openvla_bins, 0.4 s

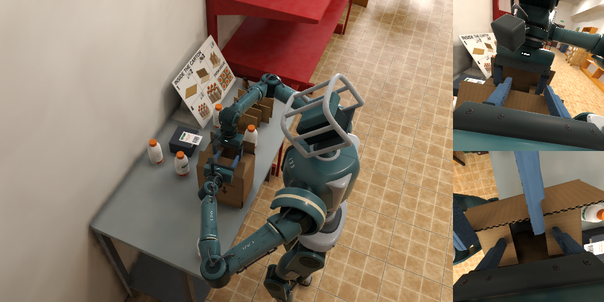R 3 22 1690, -4 73 68, -94 -27 23, 94. L 5 22 1615, 34 -60 73, 94 26 -22, 66. Base. Camera 2432, -1 -63 -78

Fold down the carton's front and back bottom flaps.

128 124 124 128 128 128 212 130 125 135 128 128 128 153 128 128 128
